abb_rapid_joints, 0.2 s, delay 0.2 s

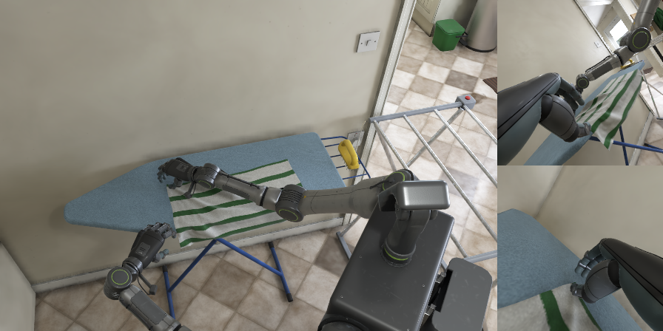R joints 46 9 49 -3 -30 16, 946 -233 906, 46 -1 -89, 89 -1 46, 23, tips 19 35 148, 25 77 149, 5 76 149, -15 77 145, -32 80 130. L joints 42 11 64 87 -82 -73, 721 42 1001, 5 -65 -76, -6 76 -65, 41, tips 18 -26 148, 25 -85 149, 5 -85 149, -15 -85 145, -33 -88 130. Torso joints 809. Camera 76 652 2313, 33 -59 -74, -87 -50 1
T_ROB_R: MoveAbsJ [46.4,8.6,49.1,-3.4,-30.2,16.2], vmax, fine, tool0;
T_ROB_R: g_MoveTo 23.5;
T_ROB_R: Set_thumb [18.7,35.4,148.1];
T_ROB_R: Set_index [24.8,76.9,149.2];
T_ROB_R: Set_middle [4.5,76.4,148.8];
T_ROB_R: Set_ring [-15.0,77.0,144.9];
T_ROB_R: Set_little [-32.4,79.8,129.7];
T_ROB_L: MoveAbsJ [42.4,10.8,64.3,87.5,-81.6,-72.6], vmax, fine, tool0;
T_ROB_L: g_MoveTo 40.7;
T_ROB_L: Set_thumb [17.6,-26.3,148.0];
T_ROB_L: Set_index [25.0,-84.8,149.3];
T_ROB_L: Set_middle [4.9,-84.8,149.0];
T_ROB_L: Set_ring [-14.8,-84.9,144.9];
T_ROB_L: Set_little [-32.6,-87.8,130.0];
Set_torso [808.8];

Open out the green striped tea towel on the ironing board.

T_ROB_R: MoveAbsJ [49.6,10.7,38.2,-19.3,-19.8,34.0], vmax, fine, tool0;
T_ROB_R: g_MoveTo 25.9;
T_ROB_R: Set_thumb [17.0,32.9,148.0];
T_ROB_R: Set_middle [4.8,75.7,148.8];
T_ROB_R: Set_ring [-15.1,77.2,145.0];
T_ROB_L: MoveAbsJ [42.5,10.8,64.2,87.5,-81.6,-72.7], vmax, fine, tool0;
T_ROB_L: g_MoveTo 40.8;
T_ROB_L: Set_thumb [17.7,-25.8,148.0];
T_ROB_L: Set_index [25.0,-84.2,149.5];
T_ROB_L: Set_middle [4.8,-84.8,149.0];
T_ROB_L: Set_ring [-14.9,-85.0,145.0];
T_ROB_L: Set_little [-33.0,-87.3,130.1];
